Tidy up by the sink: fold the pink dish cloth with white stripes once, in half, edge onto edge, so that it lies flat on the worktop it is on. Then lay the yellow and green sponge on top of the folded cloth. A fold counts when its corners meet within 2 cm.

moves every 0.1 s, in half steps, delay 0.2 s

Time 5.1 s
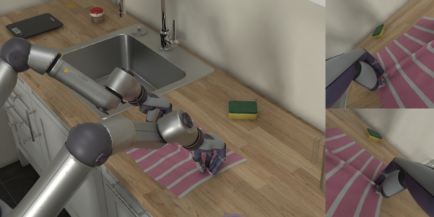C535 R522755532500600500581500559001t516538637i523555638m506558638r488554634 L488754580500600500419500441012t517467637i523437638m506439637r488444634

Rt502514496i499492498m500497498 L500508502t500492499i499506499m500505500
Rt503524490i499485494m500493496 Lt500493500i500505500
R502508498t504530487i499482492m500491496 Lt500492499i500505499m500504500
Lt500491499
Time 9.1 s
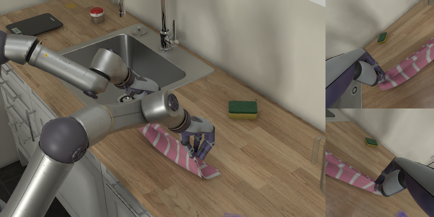C535 R513735527500600500581500559000t516540637i523554638m506553637r488553633 L480734574500600501419500441000t517458638i523444638m506449637r488447634

R460550471 L458550471
R460548471 L458548473
R469538476 L467540478
R476528483t503529488 L476528485
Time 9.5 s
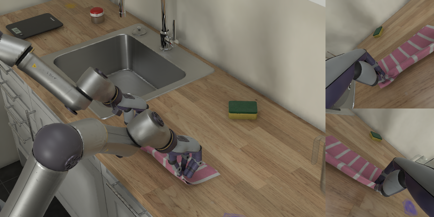C535 R503748519500600500581500559000t516540637i523554638m506553637r488553633 L469746566500600501419501441000t517458638i523444638m506449637r488447634

R487516492t502521492i499491496m500499498r500505501 L487514492t502479491i499511495m500500498r500495500
Rt501504497i501507500m500510500r499514501 Lt500496497i500496500m500488501r499490500
Rt500492500i501515500m500517501r499516500 Lt499510499i501487500m500484501r498478502
Rt500489501i501515501m500515501r499511500 Lt500514500i501486499m500486501r499485501
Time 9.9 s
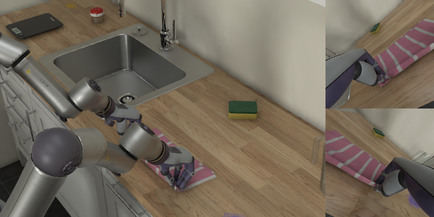C535 R498752516500600500581500559000t516540637i523555638m506554637r488554633 L465751563500600500419500441000t517458638i523443638m505449637r488446634

Rt500488502i501512500m500511501r499508500 Li501488499m500489500r499493499
Rt500495500i500504499m500504500 Lt500505500i500495499r500499498
Rt500499500m500501500 Li500499500
hold
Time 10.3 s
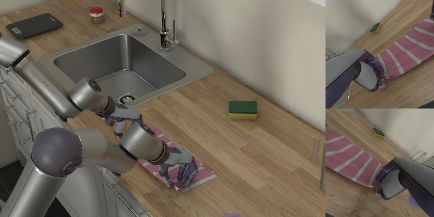C535 R498752516499600500581500559024t516531637i524572639m506572638r486571634 L465751563500600500419500441023t516469637i524428638m505430637r486429634

hold
L500498500
R498490498 L498488500
R496476497 L496476499
R497458492 L492462497
R498448486 L488450501
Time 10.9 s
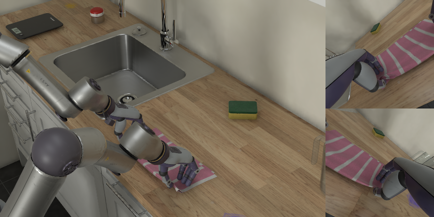C535 R498752516499600500581500559024t516531637i524571637m506572638r486572634 L465750563500600500419500441024t516469636i524428638m506428637r486428634

R511444476 L482442518
R522446469 L480444533
R521456473 L482456532
R516468480 L487468524
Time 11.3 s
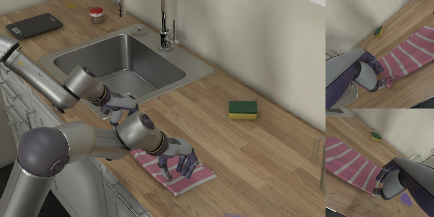C535 R498743513500600500581500559024t516531637i524572637m506572638r486572634 L463742563500600500419500441024t516469636i524428638m505428637r486428634

R509484489 L492484513
R503496496
hold
hold
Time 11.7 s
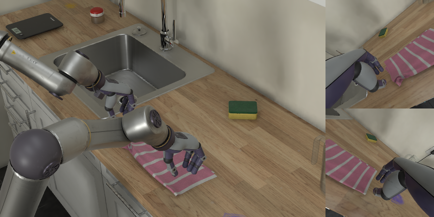C535 R503734508500600500581500559024t516531637i524572637m506572638r486572634 L459733570500600500419500441024t516469636i524428638m505428637r486428634

L503512496
L507528491m500499500r500499500
L509544489
L510554487
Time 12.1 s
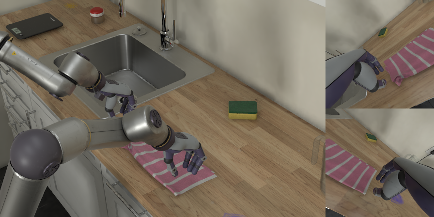C535 R503734508500600500581500559024t516531637i524572637m505572638r486572634 L459734569500600500419500441024t516469636i524428638m505428637r486428634

L508552487
L505548491
L501538496
L502532498
